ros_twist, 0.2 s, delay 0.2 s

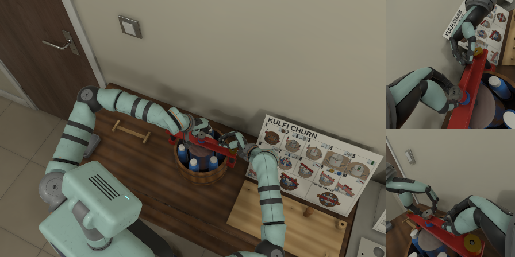R 569 -45 234, -41 74 -53, 88 48 0, 2, tips 13 32 104, 18 46 105, 4 47 105. L 552 34 231, 0 0 -100, -96 29 0, 19, tips 6 -24 103, 15 -57 105, 3 -53 104. Base. Camera 64 -359 1352, 38 33 -86, 61 -79 -4

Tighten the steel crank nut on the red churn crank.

right_twist: {linear: {x: -0.002, y: -0.002, z: 0.001}, angular: {x: 0.00, y: 0.00, z: 0.00}}
right_gripper: {position: 0.002}
right_thumb: {thumb_x: 0.000, thumb_y: -0.005, thumb_z: 0.001}
right_index: {index_x: 0.000, index_y: 0.000, index_z: 0.000}
right_middle: {middle_x: 0.000, middle_y: 0.000, middle_z: 0.000}
left_twist: {linear: {x: 0.004, y: 0.000, z: 0.005}, angular: {x: 0.00, y: -0.02, z: -0.14}}
left_gripper: {position: 0.000}
left_thumb: {thumb_x: 0.022, thumb_y: 0.025, thumb_z: 0.031}
left_index: {index_x: 0.001, index_y: -0.019, index_z: 0.016}
left_middle: {middle_x: 0.000, middle_y: 0.006, middle_z: 0.000}
cmd_vel: {linear: {x: 0.002, y: 0.002}, angular: {z: 0.00}}
